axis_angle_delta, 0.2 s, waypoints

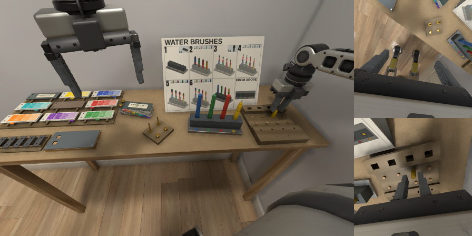R 352 -580 65, 0 0 -100, -35 -94 0, 24. L 403 -15 292, 0 0 -100, 0 -100 0, 110. Camera 114 -33 449, 65 -29 -71, -41 -91 0

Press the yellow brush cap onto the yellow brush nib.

right position: 0.0 0.0 -1.8
left position: 0.0 0.0 0.0
